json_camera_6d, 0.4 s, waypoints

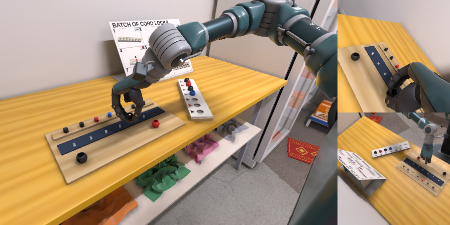R -111 9 508, -5 84 53, -93 -23 27, 18, tips 15 29 124, 24 61 125, 6 63 126, -10 42 58, -22 41 53. Base. Camera 367, 4 -84 -53
{"arm": {"position": [-0.111, 0.009, 0.508], "rotation": [-0.352, 0.483, -0.802, -0.934, -0.231, 0.272], "gripper": 0.018, "thumb": [0.015, 0.029, 0.124], "index": [0.024, 0.061, 0.125], "middle": [0.006, 0.063, 0.126], "ring": [-0.010, 0.042, 0.058], "little": [-0.022, 0.041, 0.053]}, "base": [0.000, 0.000, 0.000]}

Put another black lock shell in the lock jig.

{"arm": {"position": [-0.071, -0.012, 0.546], "rotation": [-0.614, 0.398, -0.681, -0.788, -0.358, 0.501], "gripper": 0.004, "thumb": [0.015, 0.035, 0.123], "index": [0.023, 0.060, 0.125], "middle": [0.007, 0.059, 0.124], "ring": [-0.010, 0.042, 0.058], "little": [-0.021, 0.041, 0.053]}, "base": [0.000, 0.000, 0.000]}
